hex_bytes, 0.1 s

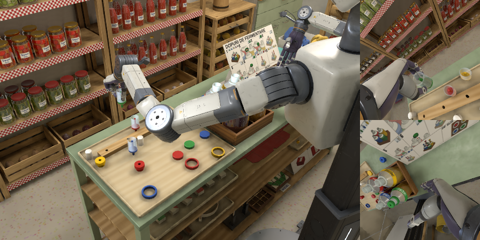R 489 693 1408, -48 33 -81, -1 92 39, 96, tips 15 -12 123, 21 106 124, 4 106 125, -13 107 122, -28 104 102. L -254 756 1164, -1 100 0, 67 1 -75, 28, tips 14 -23 124, 24 -68 125, 5 -64 125, -10 -43 56, -22 -42 51. Base. Camera 963, 0 61 80, 100 0 0

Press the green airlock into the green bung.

8008008008008008000008008008008008008008008008008008008008008008008D287C7B87FF80484DDFE8007E67ED7FF80D7FA8008077F4800800800800800800800800800
